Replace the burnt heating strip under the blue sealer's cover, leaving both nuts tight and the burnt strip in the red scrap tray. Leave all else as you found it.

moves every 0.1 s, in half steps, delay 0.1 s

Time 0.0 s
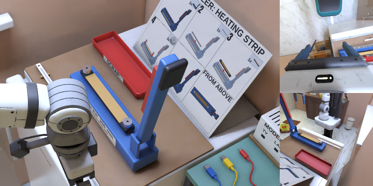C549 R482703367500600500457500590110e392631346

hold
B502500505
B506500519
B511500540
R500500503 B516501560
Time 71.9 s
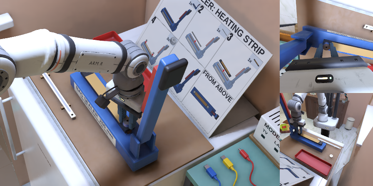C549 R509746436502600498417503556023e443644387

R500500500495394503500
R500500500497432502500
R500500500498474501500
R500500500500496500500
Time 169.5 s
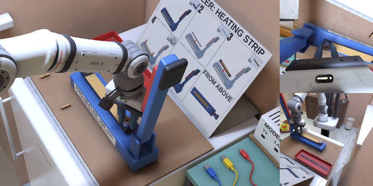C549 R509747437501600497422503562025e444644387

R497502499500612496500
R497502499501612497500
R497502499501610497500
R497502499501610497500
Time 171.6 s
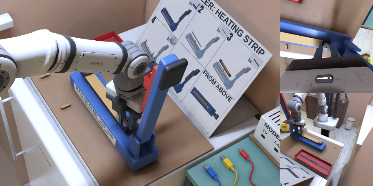C549 R508747437501600497577497436025e444644387

hold
R500498500500492500500
R500500500500458500500
R500500500499420503500
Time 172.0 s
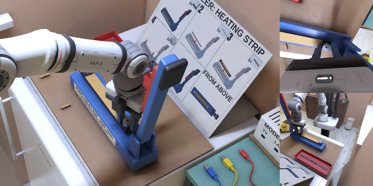C549 R508747437502600497578497438033e444644387

R498500501498398504500
R500500500498394504500
R500500500499394503500
R500498500499394503500
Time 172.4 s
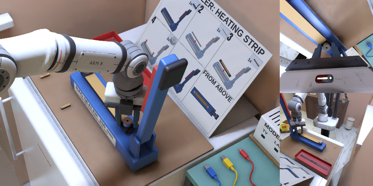C549 R508747437502600497600498498033e444644387

R500498500497394502500
R500500500497394502500
R500500500498394504500
R500500500498394504500
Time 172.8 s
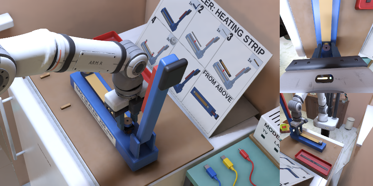C549 R508747437502600497574501567033e444644387

R500498500498394504500
R497500499498394504500
R499500498499396503500
R500500500499396503500
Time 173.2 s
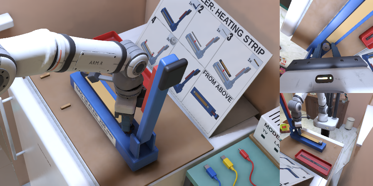C549 R508747437502600497507503600033e444644387

R500498500498394504500
R500500500497394502500
R500500500497394502500
R500500500498394504500
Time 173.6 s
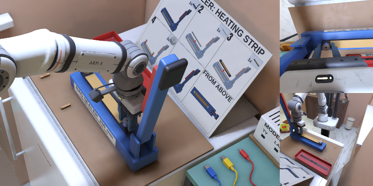C549 R508747437502600497437504577033e444644387

R500500500498394504500
R500500500499402503500
R500498500498436501500
hold
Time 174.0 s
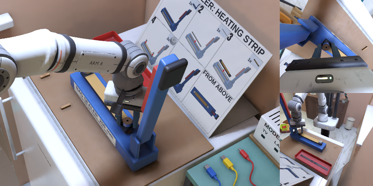C549 R508747437502600497401502514033e444644387

R500500500500496500500
R500500500500500500467
hold
hold
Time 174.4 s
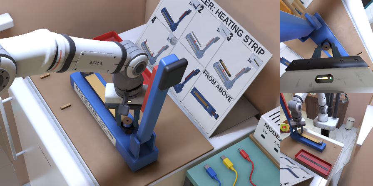C549 R509747437502600497400502503030e444644387

hold
R500500500500508500500
R500500500502542499500
R500500500503580498500
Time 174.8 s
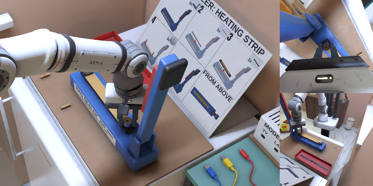C549 R509747437502600497400502504025e444644387

R500500500502602496500
R498500501502606496500
R498500501501606494500
R498500501501606494500
